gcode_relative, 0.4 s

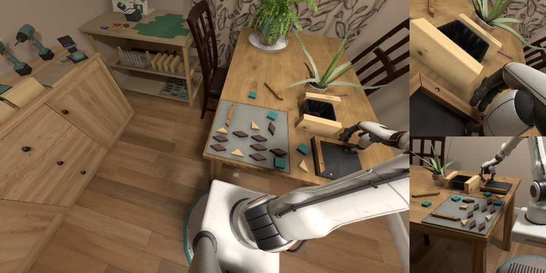R 529 -423 43, 2 0 -100, 100 0 2, 33, tips 21 39 177, 34 94 178, 9 94 178, -14 56 93, -30 56 85. Base. Camera 7 173 669, 50 14 -85, 27 -96 0

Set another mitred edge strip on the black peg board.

G91 G1 X11.7 Y-12.0 Z59.3 A-0.2 B0.4 C-2.5 S32.1
M100 (thumb) 0.1 1.0 0.5
